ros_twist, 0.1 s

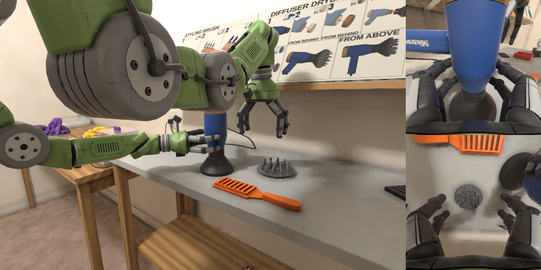R 601 -144 150, 10 0 -99, 0 100 0, 99, tips 19 -58 147, 18 58 147, -18 58 147, -18 -58 147. L 571 10 108, 70 -71 0, -71 -70 0, 68, tips 19 43 146, 18 -42 146, -18 -33 146, -18 35 146. Base. Camera -17 -416 293, 76 61 -22, 62 -78 -4

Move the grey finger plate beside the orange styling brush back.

right_twist: {linear: {x: 0.004, y: -0.005, z: -0.002}, angular: {x: 0.00, y: 0.00, z: 0.00}}
right_gripper: {position: 0.100}
right_thumb: {thumb_x: 0.000, thumb_y: 0.000, thumb_z: 0.000}
right_index: {index_x: 0.000, index_y: 0.000, index_z: 0.000}
right_middle: {middle_x: 0.000, middle_y: 0.000, middle_z: 0.000}
right_ring: {ring_x: 0.000, ring_y: 0.000, ring_z: 0.000}
left_twist: {linear: {x: -0.006, y: 0.006, z: 0.042}, angular: {x: 0.00, y: 0.00, z: 0.00}}
left_gripper: {position: 0.054}
left_thumb: {thumb_x: 0.000, thumb_y: 0.000, thumb_z: 0.000}
left_index: {index_x: 0.000, index_y: 0.000, index_z: 0.000}
left_middle: {middle_x: 0.000, middle_y: 0.000, middle_z: 0.000}
left_ring: {ring_x: 0.000, ring_y: 0.000, ring_z: 0.000}
cmd_vel: {linear: {x: 0.000, y: 0.000}, angular: {z: 0.00}}
